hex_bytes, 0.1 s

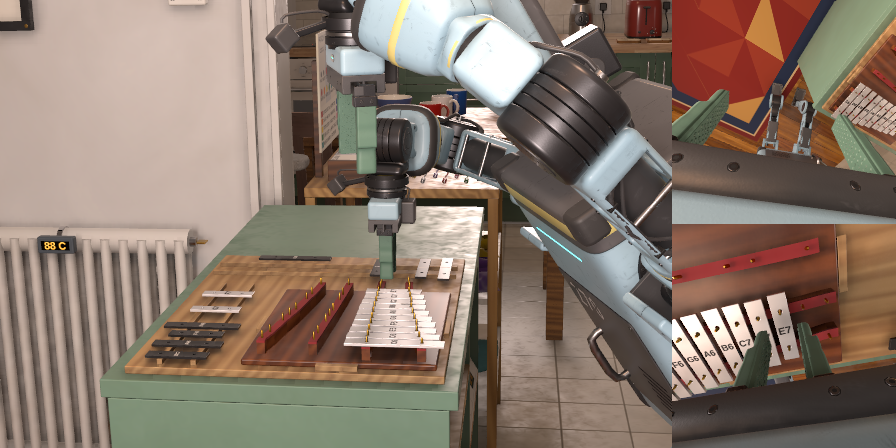R 69 516 1724, 0 100 0, 16 0 99, 30. L 17 234 1239, 0 100 0, -15 0 99, 110. Base. Camera 600, -1 25 97, 100 3 0

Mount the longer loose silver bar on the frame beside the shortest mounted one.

90B81E7DF800800800BA4800800800800800800000800800800
